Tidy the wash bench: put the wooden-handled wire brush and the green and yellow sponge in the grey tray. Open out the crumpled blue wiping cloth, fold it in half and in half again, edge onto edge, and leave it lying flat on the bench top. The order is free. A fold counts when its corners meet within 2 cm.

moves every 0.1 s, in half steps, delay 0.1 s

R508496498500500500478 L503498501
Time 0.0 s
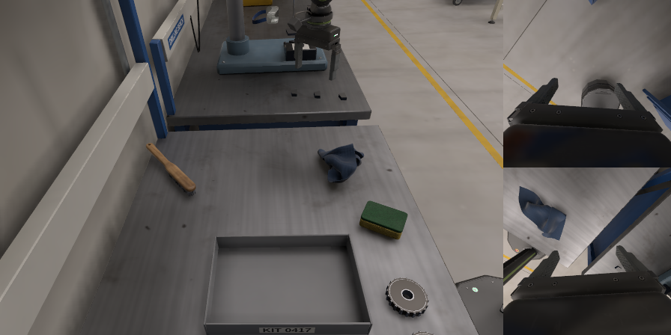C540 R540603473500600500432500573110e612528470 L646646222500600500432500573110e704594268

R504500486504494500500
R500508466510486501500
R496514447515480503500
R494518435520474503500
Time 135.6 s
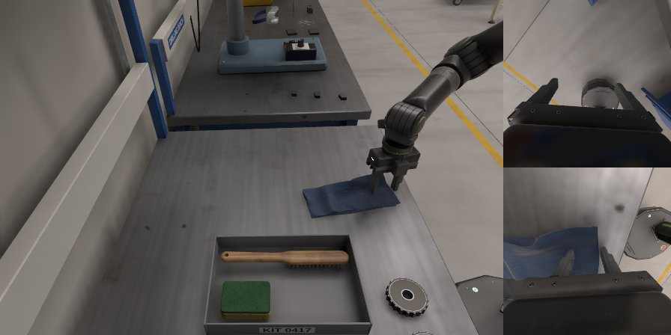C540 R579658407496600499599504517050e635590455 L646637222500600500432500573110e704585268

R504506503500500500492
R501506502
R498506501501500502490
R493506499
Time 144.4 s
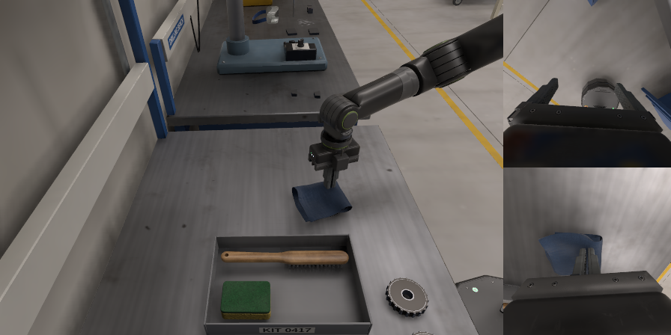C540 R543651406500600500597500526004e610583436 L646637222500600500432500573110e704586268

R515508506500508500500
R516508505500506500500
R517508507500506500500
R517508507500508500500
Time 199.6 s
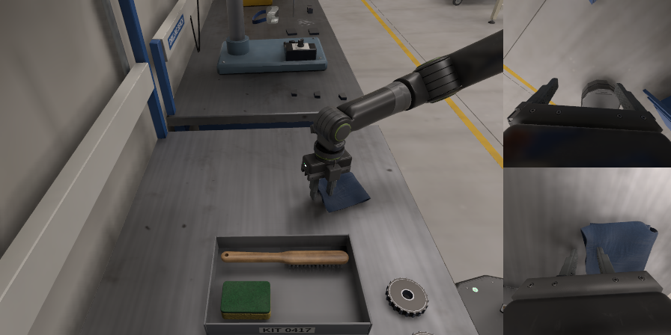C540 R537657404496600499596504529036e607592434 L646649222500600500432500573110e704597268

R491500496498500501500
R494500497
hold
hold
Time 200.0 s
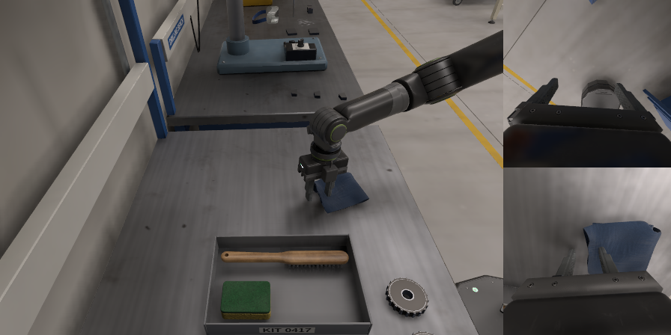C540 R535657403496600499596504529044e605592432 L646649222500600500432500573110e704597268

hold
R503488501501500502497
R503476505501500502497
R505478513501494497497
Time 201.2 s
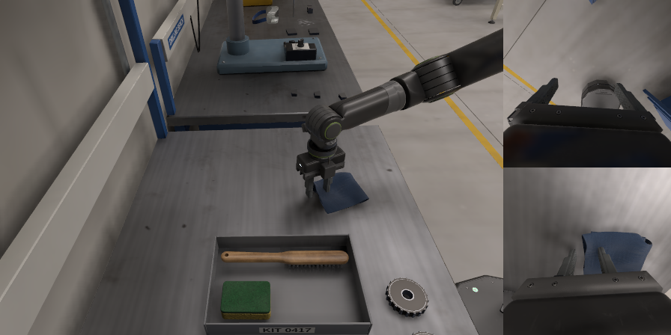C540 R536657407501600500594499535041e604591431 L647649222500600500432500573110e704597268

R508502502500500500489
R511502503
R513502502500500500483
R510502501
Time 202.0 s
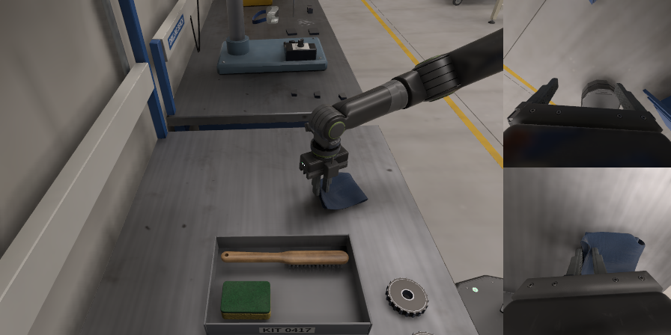C540 R538657408501600501593499536014e605591433 L646649222500600500432500573110e704597268

R511502503
R508502502500502500497
hold
R505502502
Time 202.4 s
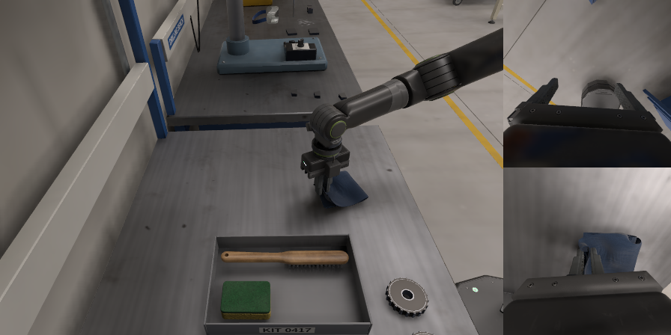C540 R539657408502600501594498535012e606591434 L646649222500600500432500573110e704597268

hold
hold
R503498501
hold
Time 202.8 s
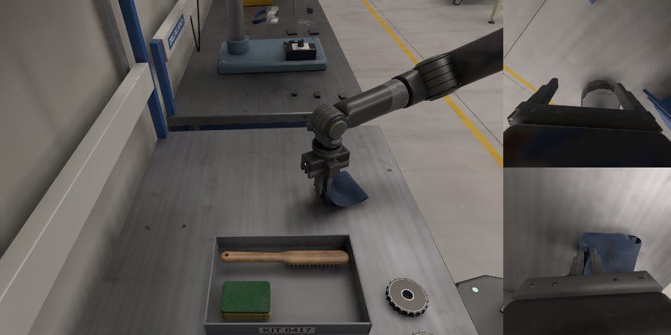C540 R539657408502600501594498535012e606591435 L646649222500600500432500573110e704597268

hold
hold
hold
R505500502501500502497
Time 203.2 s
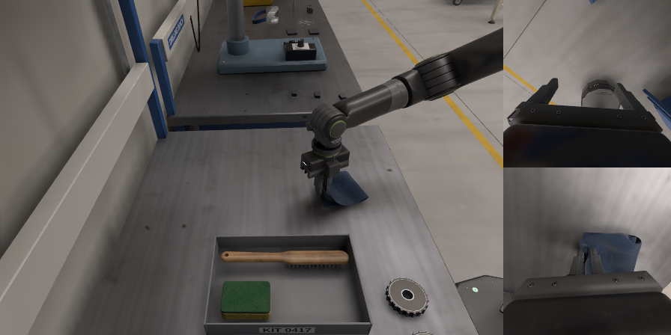C540 R539657408502600501594498535012e606591434 L646649222500600500432500573110e704597268

R507502501
R507502501
R505502502499500498500
R505504502503500489500
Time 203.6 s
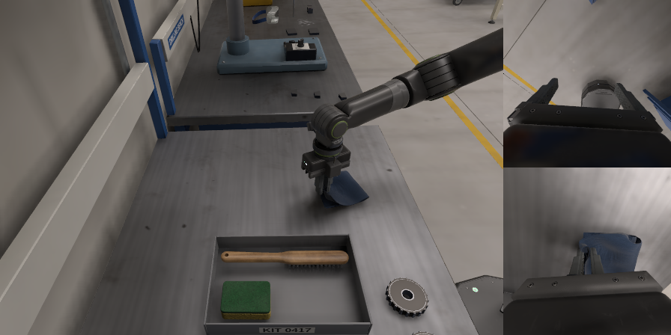C540 R539657408501600501594499535010e606591435 L646649222500600500432500573110e704597268

R505504502507500480504
R507504501508500477500
R510502501508500477515
R515500503507500480500
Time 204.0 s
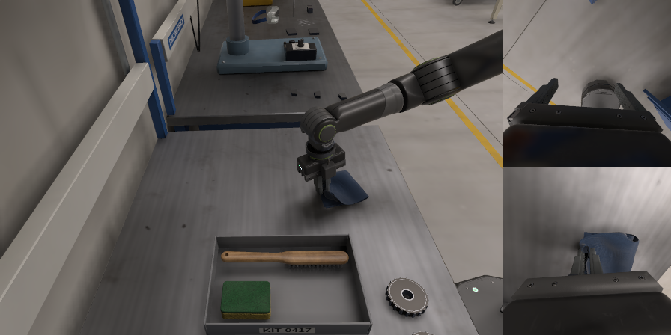C540 R539657408514599506592484535009e602590427 L646649222500600500432500573110e704597268

R518498504507500483524
R518494504504500486500
R514496504504500491514
R516496505503500494500
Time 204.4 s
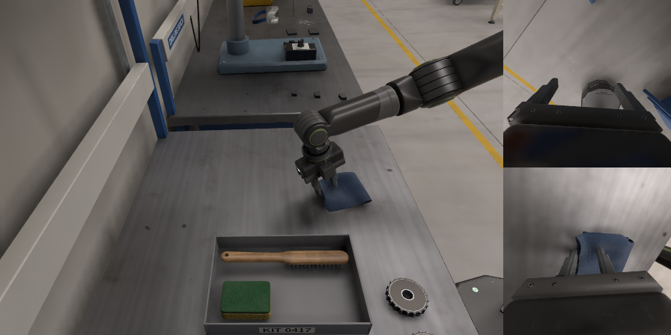C540 R542656409527596510590472534042e598588420 L647649223500600500432500573110e704597268

R511498503503500496511
R515496506502500495500
R511498503501500497500
R511498503
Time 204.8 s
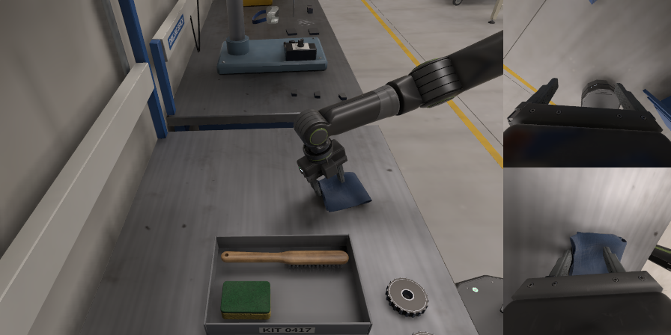C540 R544655410530595511589468534060e598588421 L646649222500600500432500573110e704597268

hold
hold
hold
hold
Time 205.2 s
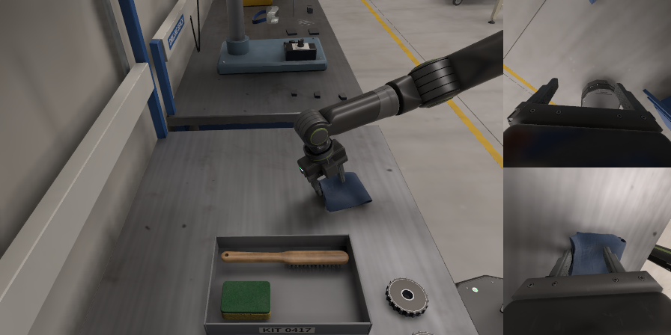C540 R545655410530595511589468534060e599588422 L646649222500600500432500573110e704597268

hold
R504484500
R502468499
R497468495498498505500
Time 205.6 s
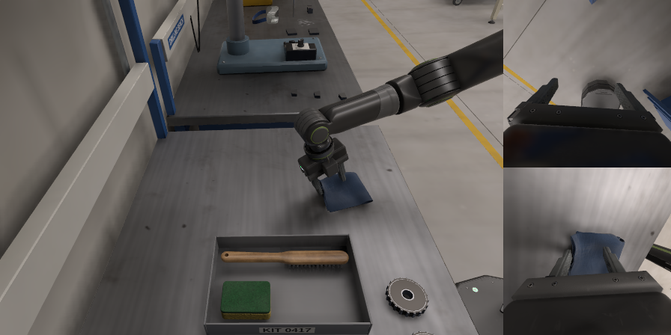C540 R545653410530595512588467533060e599588423 L646649222500600500432500573110e704597268

R494480489495494512490
R492490486492490518500
R489492481488488525500
R489496479487488526500
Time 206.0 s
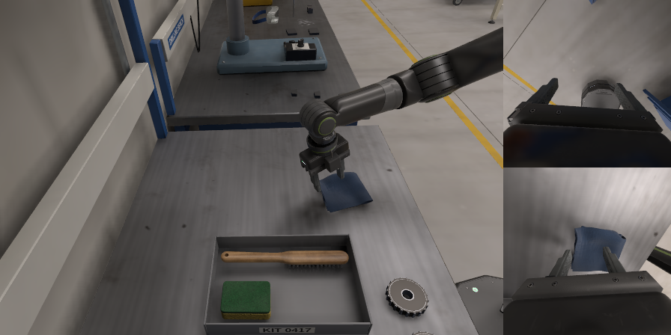C540 R543649408519598508589479540060e600588427 L646649222500600500432500573110e704597268

R489496479488488525500
R490496482493490520500
R496496489494494515500
R499496494
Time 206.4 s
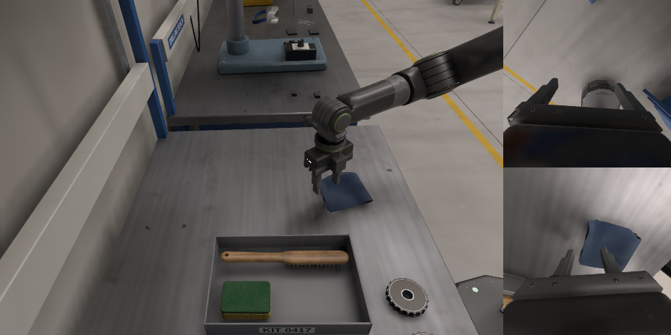C540 R540649403503600502588497548050e605590434 L646649222500600500432500573110e704597268

R502498499
hold
hold
R507514501
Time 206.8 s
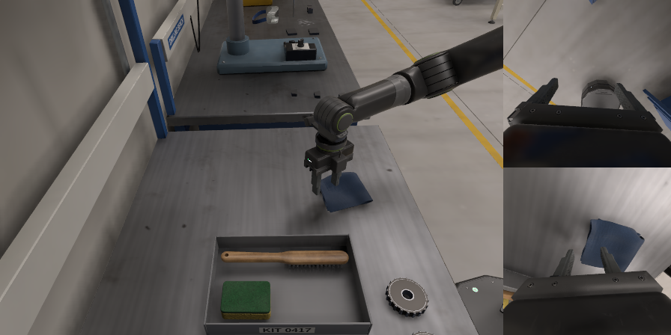C540 R539649403501600501587499548050e605590435 L646649222500600500432500573110e704597268

R507530501
R507530501
R504522500
R504518500
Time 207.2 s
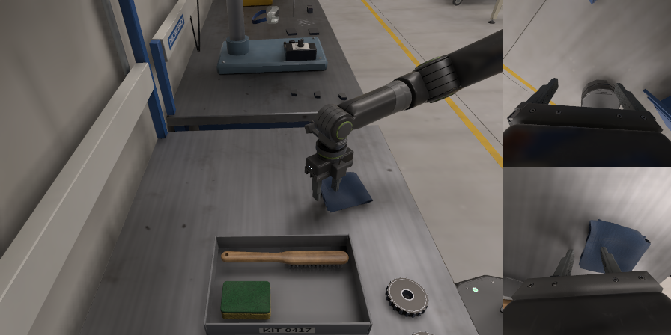C540 R540655403501600501587499548050e606592433 L646649222500600500432500573110e704597268

R504512500
R503504501
R504500503500500500493
R506502503
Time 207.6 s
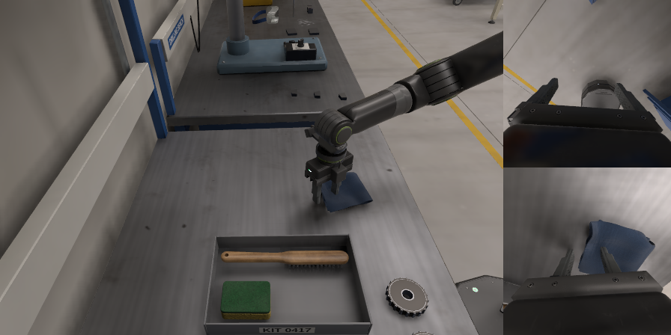C540 R540657403501600501587499549050e607593432 L647649222500600500432500573110e704597268

R509500504500500500486
R510500506
R510500506500500500480
R509500504
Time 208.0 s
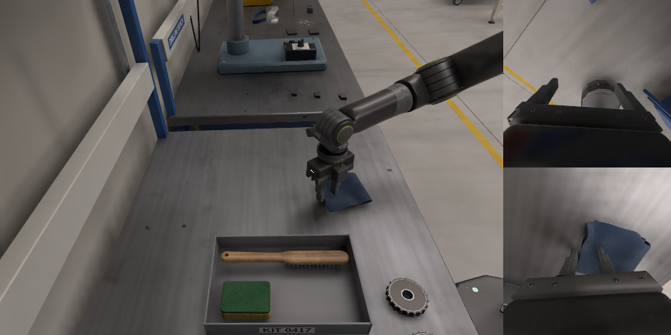C540 R541657404501600501587498549030e607593433 L646649222500600500432500573110e704597268

R511502503500500500493
R512502505
R513500507500500500493
R513500507
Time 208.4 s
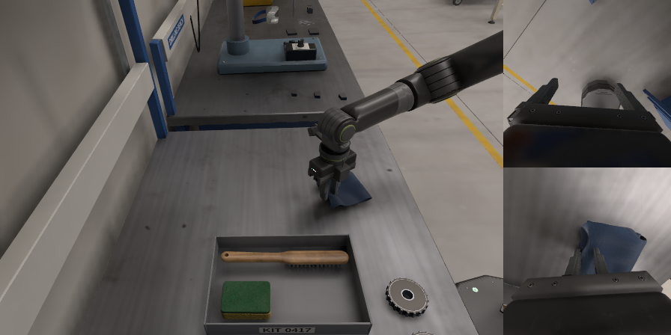C540 R543657404501600501587498549017e608593435 L646649222500600500432500573110e704597268

R510502506501500497493
R510502506
R511502503
hold
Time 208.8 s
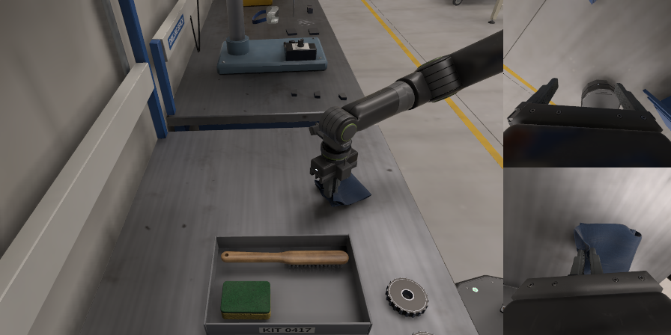C540 R544657405502600502587497549009e609593436 L646649222500600500432500573110e704597268

hold
R506502503
hold
hold
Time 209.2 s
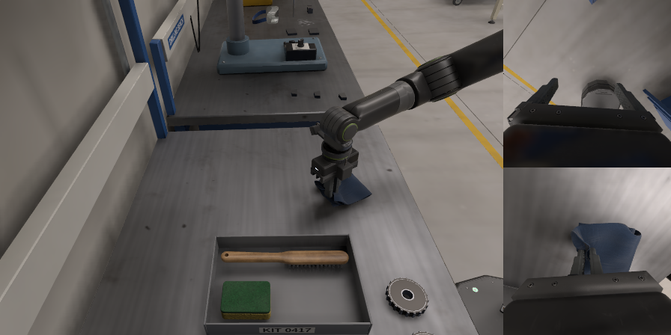C540 R544657405502600502587497549009e609593437 L646649222500600500432500573110e704597268

hold
R503504501508502486500
R503504501513502474500
R503504496515500474500
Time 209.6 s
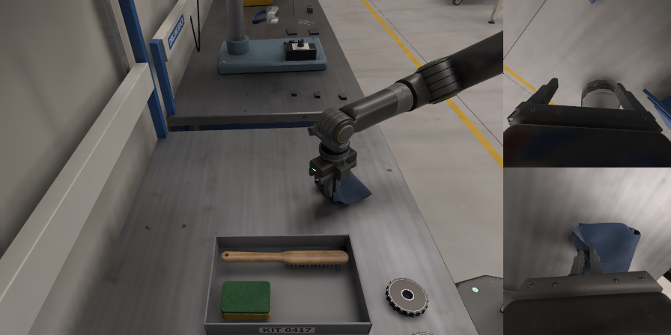C540 R544657406509599505587489548009e607593434 L647648223500600500432500573110e704597268

R504504498513500477505
R507504501509500484500
R511504503506500490516
R515502506503500494500
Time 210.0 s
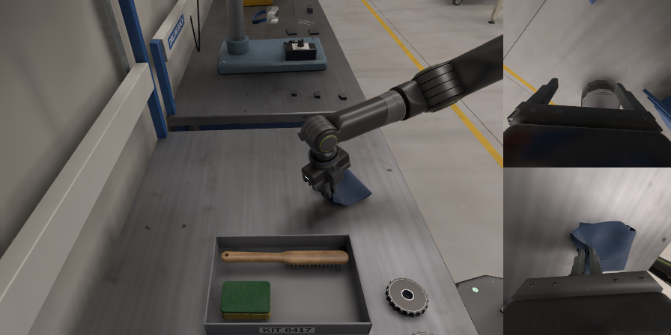C540 R544656405523596513584473547014e601591421 L646649222500600500432500573110e704597268

R515504508502500495515
R515504508503500494500
R517506507503500494512
R520504507
